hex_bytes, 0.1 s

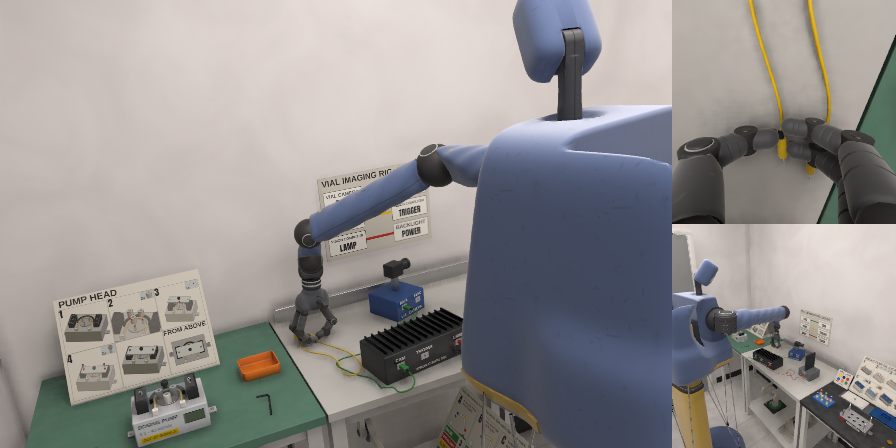R -166 858 1623, -7 100 -3, -87 -8 -49, 5, tips 0 -17 157, 15 6 160, -15 14 160. Base. Camera 860, -3 29 96, 99 11 0

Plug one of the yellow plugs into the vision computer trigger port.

800800800800800800FFF8007DA81A80082181A80080B819800800800
